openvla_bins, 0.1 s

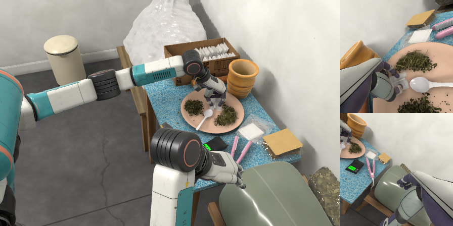R 104 164 655, -1 69 72, 95 -22 22, 93, tips 15 -10 122, 21 103 119, 4 105 123, -13 105 119, -28 101 98. L 176 -40 1103, -4 69 72, -99 5 -10, 0, tips 18 -41 121, 22 -75 122, 6 -36 87, -9 -31 78, -18 -32 70. Camera 1506, 1 -69 -72

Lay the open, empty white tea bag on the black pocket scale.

128 128 128 128 128 128 255 128 128 128 128 128 128 128 128 128 128 128 128 128 128 128 128 128 128 128 128 128 23 127 131 129 127 133 128 128 128 128 128 128 128 128 128 128
